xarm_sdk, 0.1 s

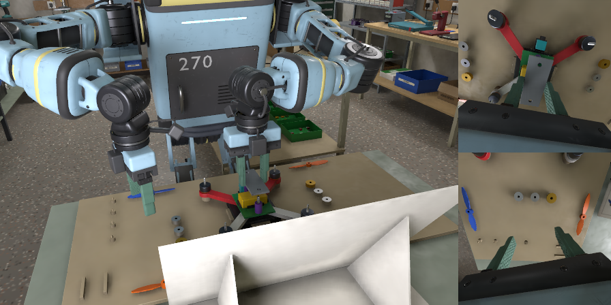R 483 -244 117, 0 0 -100, 96 27 0, 75. L 460 -4 104, 0 0 -100, -1 100 0, 39. Base. Camera 1126 -220 525, -87 21 -45, 26 96 -4
right.set_servo_cartesian([483.3, -244.0, 116.8, -179.9, 0.0, 105.7])
right.set_gripper_position(578)
left.set_servo_cartesian([459.8, -4.1, 103.9, 179.7, -0.1, -179.4])
left.set_gripper_position(299)
base.move(0.0, 0.0, 0.0)

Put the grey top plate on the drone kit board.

right.set_servo_cartesian([483.8, -243.1, 116.8, -179.9, 0.0, 105.2])
left.set_servo_cartesian([459.4, -2.7, 104.9, 179.8, 0.0, -179.4])
left.set_gripper_position(218)
